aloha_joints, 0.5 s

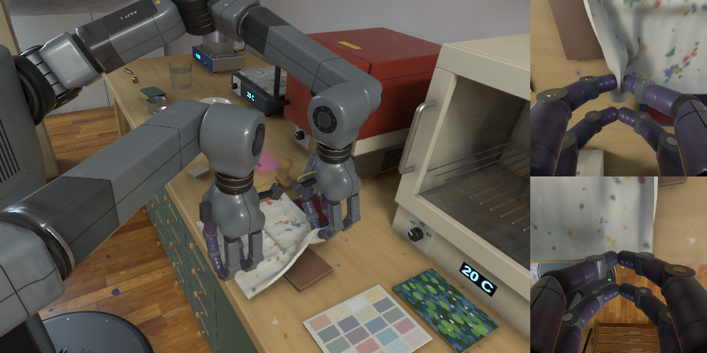R joints 97 22 -92 108 97 -90 129, 531 76 56, -2 -1 -100, 73 -69 -1, 0, tips 22 -8 176, 22 7 176, -22 8 176, -22 -7 176. L joints -56 140 45 81 -67 73 166, 685 239 56, 7 8 -99, -73 68 0, 2, tips 22 12 176, 22 -10 174, -22 -8 174, -22 7 174. Torso joints 539. Camera 694 -369 568, -20 81 -56, 96 27 5
[-0.985, 2.451, 0.780, 1.417, -1.162, 1.268, 2.892, 0.01, 0.022, 0.012, 0.176, 0.022, -0.010, 0.174, -0.022, -0.008, 0.174, -0.022, 0.007, 0.174, 1.687, 0.386, -1.598, 1.886, 1.700, -1.565, 2.253, 0.00, 0.022, -0.008, 0.176, 0.022, 0.007, 0.176, -0.022, 0.008, 0.176, -0.022, -0.007, 0.176, 0.539]

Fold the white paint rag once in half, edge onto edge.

[-0.985, 2.451, 0.780, 1.417, -1.161, 1.268, 2.891, 0.00, 0.022, 0.002, 0.171, 0.022, 0.003, 0.169, -0.022, 0.002, 0.170, -0.022, -0.003, 0.170, 1.681, 0.387, -1.602, 1.869, 1.694, -1.564, 2.233, 0.14, 0.022, -0.024, 0.176, 0.022, 0.023, 0.176, -0.022, 0.024, 0.176, -0.022, -0.023, 0.176, 0.539]
